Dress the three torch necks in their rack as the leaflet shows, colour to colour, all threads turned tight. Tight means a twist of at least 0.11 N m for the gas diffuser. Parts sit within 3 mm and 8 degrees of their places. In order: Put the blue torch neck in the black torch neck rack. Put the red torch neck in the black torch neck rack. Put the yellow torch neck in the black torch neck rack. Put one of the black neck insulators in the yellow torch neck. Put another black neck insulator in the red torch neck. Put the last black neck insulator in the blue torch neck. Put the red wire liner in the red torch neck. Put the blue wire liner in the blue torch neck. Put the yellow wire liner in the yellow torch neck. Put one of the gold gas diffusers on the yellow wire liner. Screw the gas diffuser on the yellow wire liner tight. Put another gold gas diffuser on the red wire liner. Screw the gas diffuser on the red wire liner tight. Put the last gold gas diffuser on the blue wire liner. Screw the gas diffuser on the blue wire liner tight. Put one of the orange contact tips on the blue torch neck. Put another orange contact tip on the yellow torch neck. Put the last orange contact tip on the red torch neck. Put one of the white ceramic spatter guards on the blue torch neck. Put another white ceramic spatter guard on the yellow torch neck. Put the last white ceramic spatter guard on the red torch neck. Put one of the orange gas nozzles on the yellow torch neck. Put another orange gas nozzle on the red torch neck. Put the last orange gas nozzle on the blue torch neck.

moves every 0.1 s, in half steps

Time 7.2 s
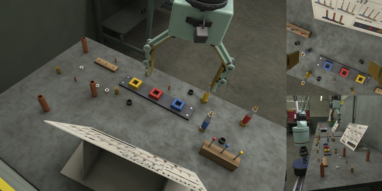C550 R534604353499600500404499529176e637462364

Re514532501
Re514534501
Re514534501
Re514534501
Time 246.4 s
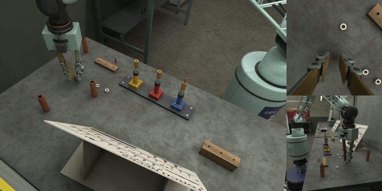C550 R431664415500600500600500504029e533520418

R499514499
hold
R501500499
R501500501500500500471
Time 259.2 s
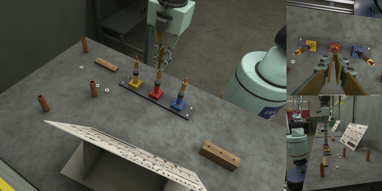C550 R525625396500600500584500446007e609459411

hold
hold
R500502497
R500504497
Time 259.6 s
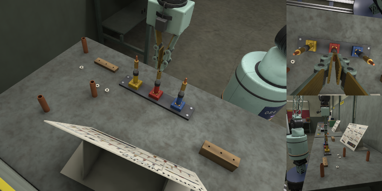C550 R525625395500600499584500446007e609459411

R499508499
R500512500
R500514500
R500512500
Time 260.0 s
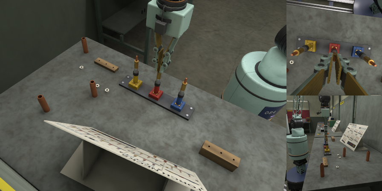C550 R525628395500600499584500446007e608460410

R500508500
hold
hold
R500502500501500499516
hold
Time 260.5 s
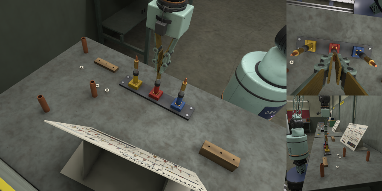C550 R525628395500600500584500446007e607460410

R500502500500500500500
R500502500
hold
hold
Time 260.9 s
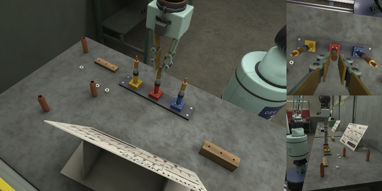C550 R525628395500600500584500446023e607460410

hold
hold
R501466501
R496432501500500500504
R470422505
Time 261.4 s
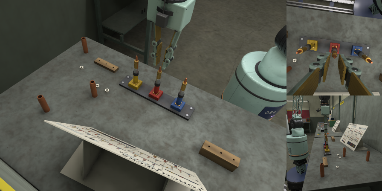C550 R524619395499600500584501446023e611458411

R436448506501498499500
R406482509500496497500
R396506509500494497503
R386528510500494500500
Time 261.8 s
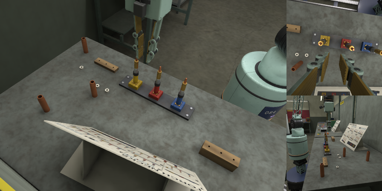C550 R506616397501600500586499449030e603462411

R385540512500496503503
R390552512500496503500
R399564510501496504503
R406570511501494504500
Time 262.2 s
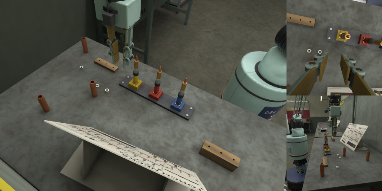C550 R484627399503600500587498451037e581473411

R413572513
R426586513500496506500
R444602507
R469612501
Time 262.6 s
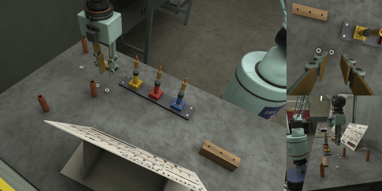C550 R472642402503600500588497453037e564486411

R489612497500498506504
R499596496
R500574497500500506500
R500544500
